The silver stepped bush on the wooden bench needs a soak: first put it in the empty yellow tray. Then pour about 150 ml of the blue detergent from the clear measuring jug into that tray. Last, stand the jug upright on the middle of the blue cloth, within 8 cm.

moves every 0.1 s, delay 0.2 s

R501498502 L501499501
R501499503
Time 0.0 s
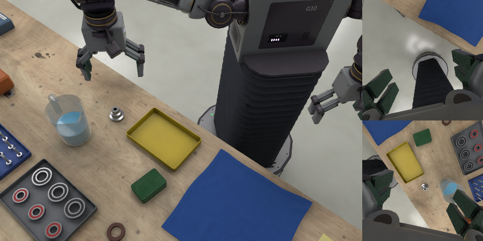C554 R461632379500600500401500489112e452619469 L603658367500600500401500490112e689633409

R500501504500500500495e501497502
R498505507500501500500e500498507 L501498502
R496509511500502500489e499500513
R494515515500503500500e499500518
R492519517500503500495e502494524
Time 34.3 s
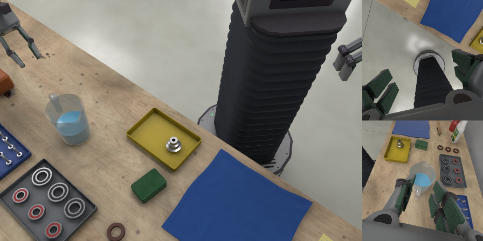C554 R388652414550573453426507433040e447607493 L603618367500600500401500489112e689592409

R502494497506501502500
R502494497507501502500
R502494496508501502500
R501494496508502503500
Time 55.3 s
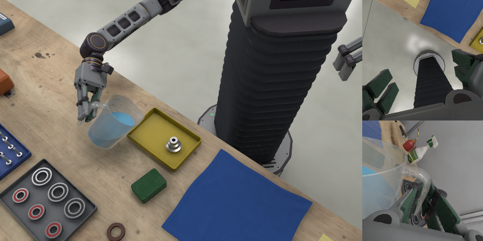C554 R434674378504522402425436483010e484670520 L603618367500600500401500489112e689592409

R506497501499499502500
R504497501499499501500
R503497501
R502497502500500500500
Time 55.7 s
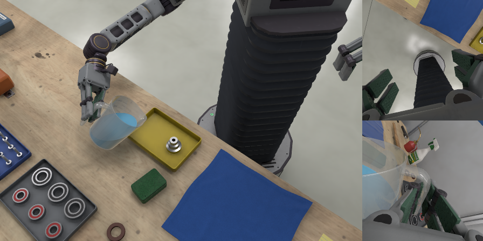C554 R436674378504520402428432483010e486671521 L603618367500600500401500489112e689592409

hold
hold
hold
hold
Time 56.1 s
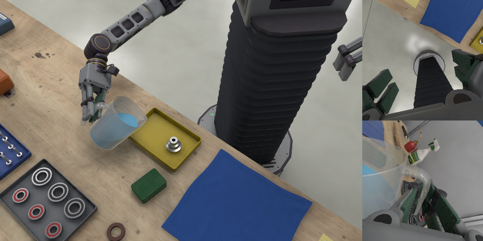C554 R437674378504520402429432483010e487672521 L603618367500600500401500489112e689592409

R502496501500500500500
R502496502499500501500
R503496502499500501500
R503496502499500502500
R504495502499500503500
R504495502499500503500
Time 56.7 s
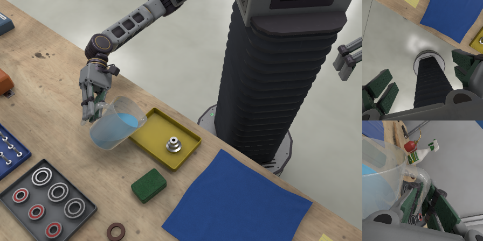C554 R437674378504520402430430483010e488672521 L603618367500600500401500489112e689592409

R505495502499500502500
R504496502499500502500
R504496502499500502500
R503496502499500502500
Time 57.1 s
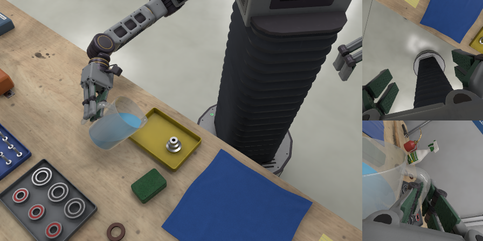C554 R438673378503519402434427484010e489673521 L603618367500600500401500489112e689592409

R503496502499500502500
R503496502499500502500
R503495502499500502500
R503496503
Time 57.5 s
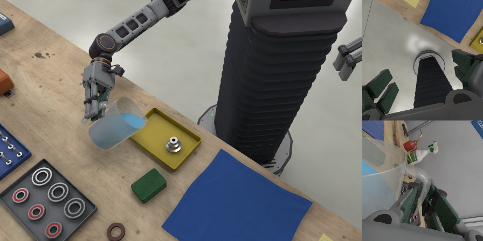C554 R439673379502517402437424485010e491674521 L603618367500600500401500489112e689592409

R502496503499499501500
R502497502499499501500
R502497501499500502500
R503497502
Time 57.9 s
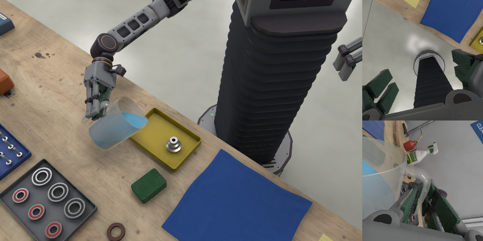C554 R440672379502516401439422486010e492674522 L603618367500600500401500489112e689592409

R503496502
R503496502500500500500
R502497502500500501500
R502497502
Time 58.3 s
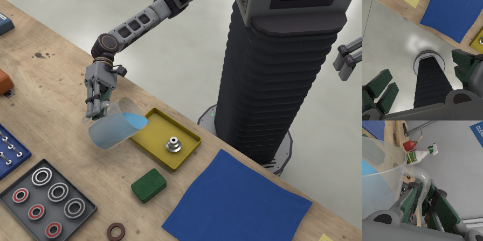C554 R440672379501516401441421487010e493675522 L603618367500600500401500489112e689592409

hold
hold
hold
hold
